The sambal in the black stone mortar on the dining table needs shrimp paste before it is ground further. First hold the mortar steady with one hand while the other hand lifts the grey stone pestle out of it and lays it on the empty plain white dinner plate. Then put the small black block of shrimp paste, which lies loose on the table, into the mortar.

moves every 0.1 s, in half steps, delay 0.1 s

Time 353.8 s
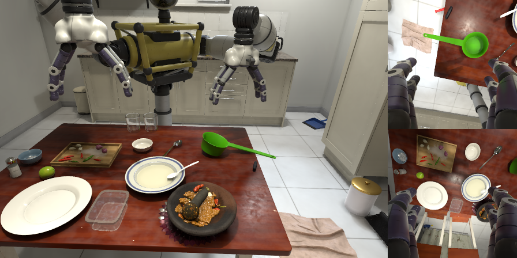C527 R412561443500600500598500521202t529383735i529616735m471616735r471384735e321456515 L551588511500600500402500480202t529617735i529383734m471383734r471617734e606548605

hold
Re494508494
Re484520485
Re478528479
Re478532477
R500502500500498500500t500505500i500496500m500496500r500504500e475534477 L501500499t500495500i500505500m500505500r500495500
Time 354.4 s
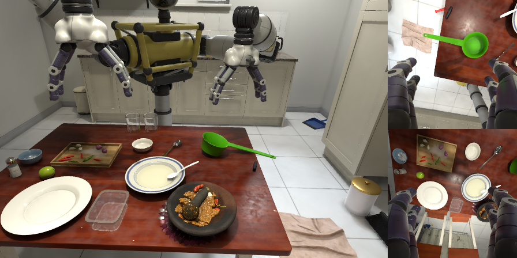C527 R412561443500600500598500520202t529383735i529616735m471616735r471384735e319459513 L550588511500600500402500480202t529617735i529383734m471383734r471617734e606548605

R492504503497488492500t500512500i500488500m500488500r500512500e446548487 L501504484497498503500t500488500i500512500m500512500r500488500e501486501
R482508505495478482500t500511500i500489500m500489500r500511500 L499510466493496504500t500489500i500512500m500512500r500488500e504472507
R475510506492470476500t500509499i500489499m500489499r500511499 L496514455492492506500t500491500i500511500m500511500r500489500e503462506
R476514505489470476500t500506500i500489500m500489500r500511500 L497516448489490506500t500494500i500511500m500511500r500489500e506456511
R483510503488472478500t500505500i500489500m500489500r500511500 L503516442485490510500t500495500i500511500m500511500r500489500e510460515
